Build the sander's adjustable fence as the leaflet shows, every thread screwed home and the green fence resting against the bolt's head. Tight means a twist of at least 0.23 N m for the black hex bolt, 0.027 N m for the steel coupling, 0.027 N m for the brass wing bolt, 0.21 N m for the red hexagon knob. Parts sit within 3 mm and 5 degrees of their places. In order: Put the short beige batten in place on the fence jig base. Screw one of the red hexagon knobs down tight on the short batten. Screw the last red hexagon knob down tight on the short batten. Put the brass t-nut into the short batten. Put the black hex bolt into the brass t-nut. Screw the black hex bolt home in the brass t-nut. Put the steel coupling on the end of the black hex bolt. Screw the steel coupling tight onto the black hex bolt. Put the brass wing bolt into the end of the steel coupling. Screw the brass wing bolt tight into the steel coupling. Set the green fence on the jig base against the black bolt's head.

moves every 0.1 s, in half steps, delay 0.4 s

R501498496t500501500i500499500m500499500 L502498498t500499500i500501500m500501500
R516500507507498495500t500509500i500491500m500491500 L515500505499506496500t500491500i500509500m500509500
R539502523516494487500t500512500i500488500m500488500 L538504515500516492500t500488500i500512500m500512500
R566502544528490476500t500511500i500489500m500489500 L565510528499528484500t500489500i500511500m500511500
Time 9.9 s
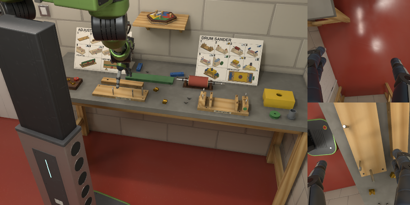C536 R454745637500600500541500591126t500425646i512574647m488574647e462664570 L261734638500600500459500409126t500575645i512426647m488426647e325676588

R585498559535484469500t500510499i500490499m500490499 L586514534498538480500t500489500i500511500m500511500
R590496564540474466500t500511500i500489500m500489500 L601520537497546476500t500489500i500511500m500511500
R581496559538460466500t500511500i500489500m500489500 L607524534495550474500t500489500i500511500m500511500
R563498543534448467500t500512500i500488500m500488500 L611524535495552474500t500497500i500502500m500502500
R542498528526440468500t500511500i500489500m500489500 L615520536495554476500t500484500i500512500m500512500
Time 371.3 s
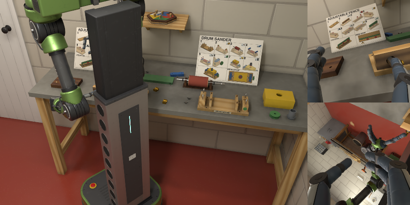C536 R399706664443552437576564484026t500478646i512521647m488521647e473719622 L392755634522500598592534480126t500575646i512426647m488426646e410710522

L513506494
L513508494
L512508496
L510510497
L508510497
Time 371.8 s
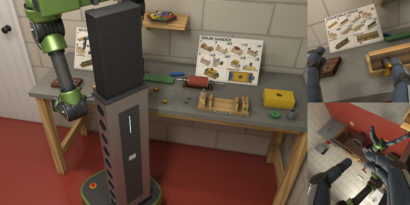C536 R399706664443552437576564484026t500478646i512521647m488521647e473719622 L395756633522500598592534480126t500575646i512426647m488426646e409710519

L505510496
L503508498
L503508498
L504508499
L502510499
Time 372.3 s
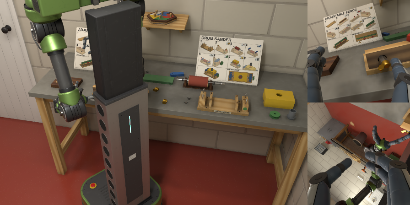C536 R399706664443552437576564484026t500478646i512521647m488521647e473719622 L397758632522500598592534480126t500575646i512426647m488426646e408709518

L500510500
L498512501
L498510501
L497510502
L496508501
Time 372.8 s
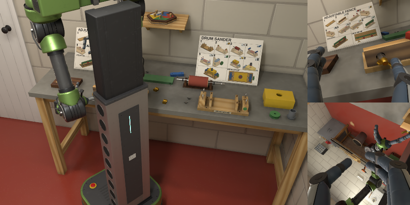C536 R399706664443552437576564484026t500478646i512521647m488521647e473719622 L397760632522499598592534480126t500575646i512426647m488426646e407710518

L496508501
L494508499
L502498499
L504498499
Lt500499500
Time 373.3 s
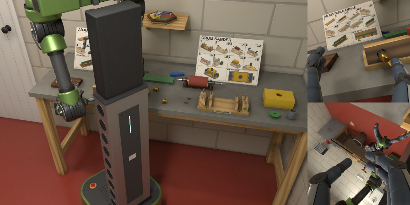C536 R399706664443552437576564484026t500478646i512521647m488521647e473719622 L397762633522499598592534480126t500576645i512426647m488426646e407710520

hold
hold
hold
L498504497500500503500
L495506497
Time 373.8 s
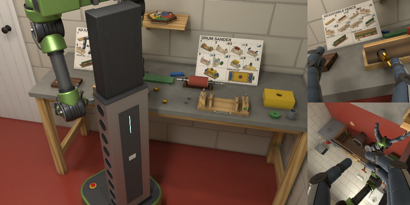C536 R399706664443552437576564484026t500478646i512521647m488521647e473719622 L397762633522500598592534480126t500575645i512426647m488426646e407710520

hold
hold
Lt500499501
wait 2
L497502500
Lt500498501
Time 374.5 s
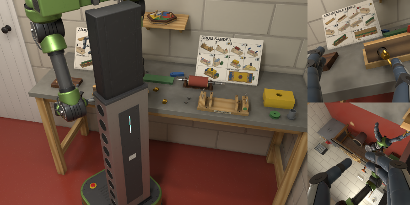C536 R399706664443552437575564484026t500478646i512521647m488521647e473719622 L396763632522500598592535480126t500576645i512426647m488426646e407710520

L497502500
hold
Lt500497501
hold
hold
hold
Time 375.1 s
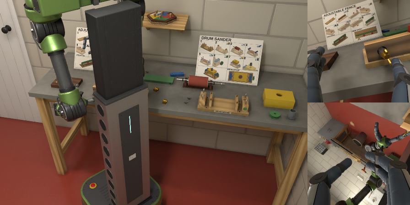C536 R399706664443552437575564484026t500478646i512521647m488521647e473719622 L396763632522500598592534479126t500576645i512426647m488426646e407711521

hold
R497524492519490505500t500494500i500506500m500506500 L493500478
R493550488539480510500t500486500i500515500m500515500 L489500457501500504500
R490568485555472518500t500478500i500522500m500522500 L496500447496506511500
R490570485560470521500t500474500i500526500m500526500 L512500454489512519500
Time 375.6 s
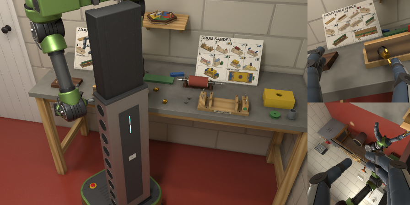C536 R399706664443552437575564484026t500478646i512521647m488521647e473719622 L396763632522500598592534479126t500575645i512426647m488426646e407711521

R492568486560468524500t500473499i500527499m500527499 L531494488485520530500t500501500
R490566487560466524500m500519499 L543486519487526538500
R487566493561466523500i500511499 L551478536495532545500
R480566498563468521500 L553476532502536547500
R478562505565470520500t500499500 L550476521508538545500
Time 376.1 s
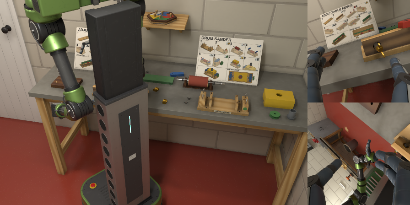C536 R397717662446565446569571516076t500453646i512545648m488545647e473719621 L396764625525505597588540475126t500573646i512426647m488426646e415709521

R478560507563470519500 L547478511510538545500
R478554507564468516500 L544482501510538545500
R476550509564468513500 L539484492512538544500
R475548510566466512500 L534486488512538544500
R475546510564464510500 L527486486512538544500
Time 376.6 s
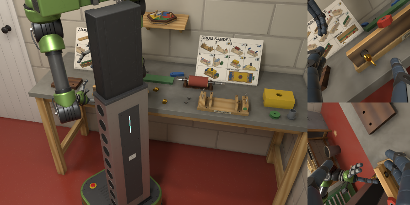C536 R394731662446576466549562561104t500439645i512560647m488560646e474719619 L406760630544517588563564456126t500575646i512426647m488426646e403709514

R477542510561462510500 L523484484513538546500
R477538510560462508500 L516484482513538546500
R477532510560460508500 L511486481512536547500
R477526510561458506500 L507488479512536547500
R478522507559456504500 L504488479512536547500
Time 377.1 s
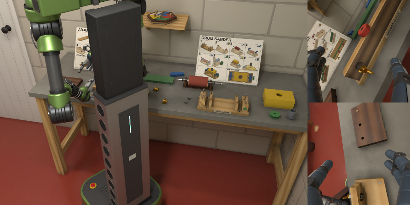C536 R389742665444582489526530592104t500438645i512560647m488560646e475719619 L414757628559527576526583450126t500575646i512426647m488426646e396709513

R478520507558456502500 L500488477512536547500
R478518505555454502500 L495488478509536547500
R480516503555452502500 L493490478509534547500
R482512499552450502500 L491492476510534548500
R483510498551448500500 L490492475510536548500
